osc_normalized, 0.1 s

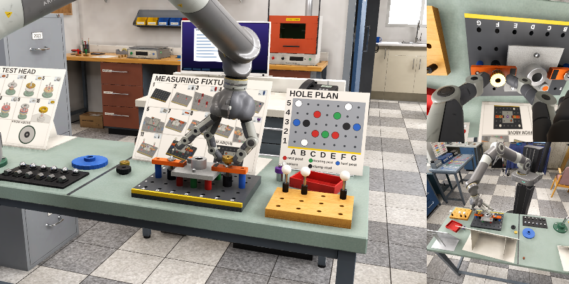R 723 -35 86, -4 7 -100, -54 84 8, 27, tips 0 -26 176, 30 125 156, 0 24 178, -30 124 157. Base. Camera -61 -912 440, 62 74 -26, 77 -64 1

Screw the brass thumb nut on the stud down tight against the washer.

[0.000, 0.000, 0.000, 0.000, 0.000, 0.000, 0.85, 0.000, 0.034, -0.011, 0.000, -0.022, 0.018, 0.000, -0.033, -0.015, 0.000, -0.018, 0.018, 0.000, 0.000, 0.000]
